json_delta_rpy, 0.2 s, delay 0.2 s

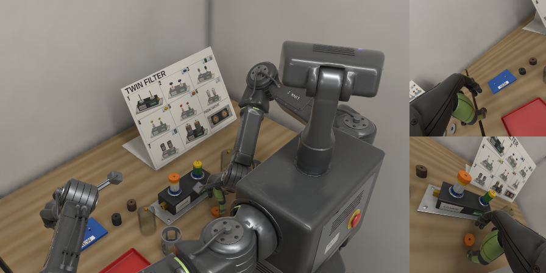R 344 -96 869, 0 0 -100, 88 -48 0, 60, tips 15 10 124, 24 84 125, 7 84 126, -10 40 66, -21 39 59. L 444 316 1023, 0 0 -100, -100 1 0, 35, tips 15 -22 124, 24 -72 125, 7 -72 126, -10 -40 66, -21 -39 60. Base. Camera -261 610 1862, 53 -57 -62, -73 -69 1

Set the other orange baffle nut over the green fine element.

{"right": {"position": {"x": 0.2, "y": 0.3, "z": -1.1}, "grip": 0.59, "thumb": {"thumb_x": 0.0, "thumb_y": 4.0, "thumb_z": 0.0}, "index": {"index_x": 0.0, "index_y": -2.6, "index_z": 0.0}, "middle": {"middle_x": 0.0, "middle_y": -2.6, "middle_z": 0.0}}}
